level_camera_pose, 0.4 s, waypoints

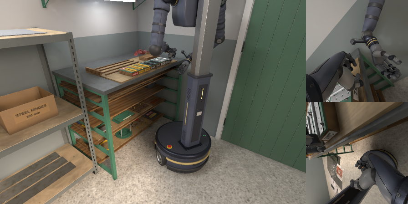R 270 485 1596, -29 11 -95, -55 79 26, 45, tips 15 17 124, 21 77 125, 4 77 125, -12 78 122, -27 80 109. L 194 404 1662, 15 94 31, -56 34 -75, 14, tips 17 -27 107, 18 -67 108, 6 -44 74, -10 -40 66, -22 -39 59. Base. Camera 1314, 1 46 89, 100 -1 0
R567621649471511405445579526045t500500500i500500500m500500500r500500500l500500500 L549601665515594531444534425014t500500500i500500500m500500500r500500500l500500500 B500500500

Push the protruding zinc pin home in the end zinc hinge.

Rt500499500i500501500 L545601668515594531444534425014
